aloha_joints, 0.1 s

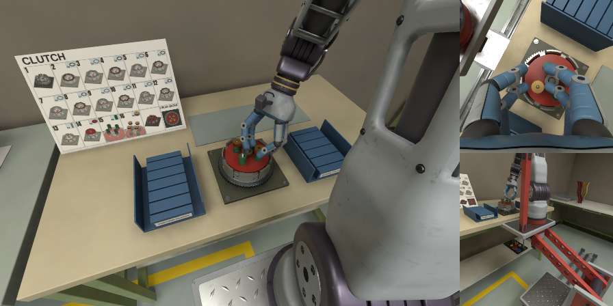R joints 18 13 131 22 59 -62, 598 -18 989, -22 41 -88, 88 48 1, 25, tips 19 -21 147, 18 20 147, -18 22 147, -18 -21 147. Torso joints 406. Base. Head -19 49. Camera 287 165 1374, 62 -21 -76, -32 -95 0
[0.316, 0.225, 2.282, 0.385, 1.034, -1.088, 0.20, 0.019, -0.021, 0.147, 0.018, 0.020, 0.147, -0.018, 0.022, 0.147, -0.018, -0.021, 0.147, 0.406, 0.000, 0.000, 0.000, -0.331, 0.857]

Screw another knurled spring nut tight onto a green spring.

[0.219, 0.222, 2.255, 0.226, 1.040, -1.226, 0.20, 0.019, -0.021, 0.147, 0.018, 0.020, 0.147, -0.018, 0.022, 0.147, -0.018, -0.021, 0.147, 0.406, 0.000, 0.000, 0.000, -0.331, 0.857]
